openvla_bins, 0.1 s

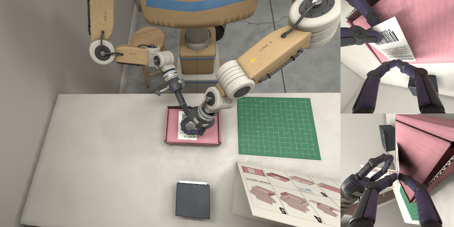R 68 -3 708, 41 91 -2, 17 -6 98, 0, tips 0 -6 145, 0 6 146. L 69 72 686, -30 49 82, 89 45 6, 0, tips 0 3 145, 0 -7 146. Base. Camera 1573, -15 -34 -93

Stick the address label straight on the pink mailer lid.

128 128 128 128 128 128 0 128 128 128 128 128 128 128 128 128 128 128 128 0 128 128 128 128 128 128 128 128 128
